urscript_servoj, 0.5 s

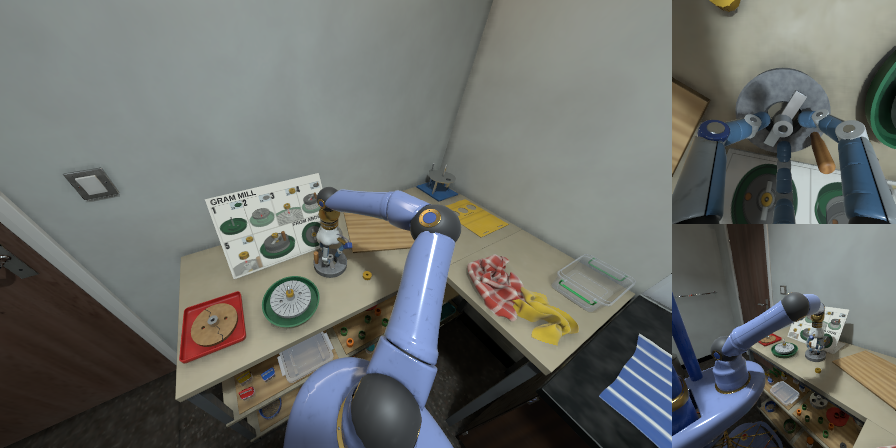R joints -121 -57 -108 93 -56 73 -53, 540 -125 55, 0 0 -100, 22 97 0, 38, tips 0 -27 146, 24 14 146, -23 14 147. Torso joints 487. Base. Camera 16 113 682, 69 -35 -64, -45 -89 0
servoj([-2.1197, -0.9970, -1.8838, 1.6293, -0.9853, 1.2760, -0.9211])
rq_move(187)
set_thumb([0.000, -0.027, 0.146])
set_index([0.024, 0.014, 0.146])
set_middle([-0.023, 0.014, 0.147])
set_torso([0.487])
set_base([0.000, 0.000, 0.0000])

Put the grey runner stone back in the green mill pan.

servoj([-2.1214, -1.0113, -1.8979, 1.6394, -1.0014, 1.2566, -0.9137])
set_index([0.024, 0.013, 0.147])
